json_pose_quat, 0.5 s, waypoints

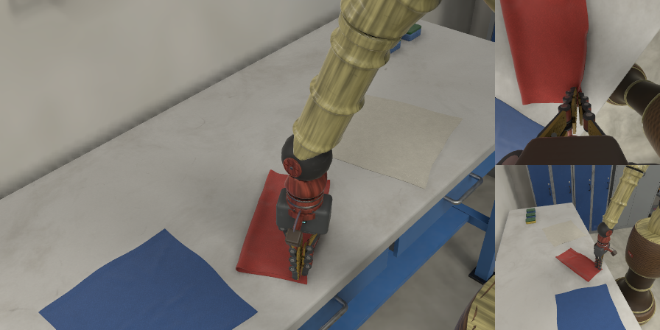R 490 84 25, 5 3 -100, -84 -54 -5, 1. Camera -4 592 868, 60 -49 -63, -68 -73 -8
{"arm": {"position": [0.490, 0.084, 0.025], "rotation": [0.023, -0.877, 0.480, -0.014], "gripper": 0.001}}

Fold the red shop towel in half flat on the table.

{"arm": {"rotation": [0.022, -0.876, 0.481, -0.014], "gripper": 0.016}}
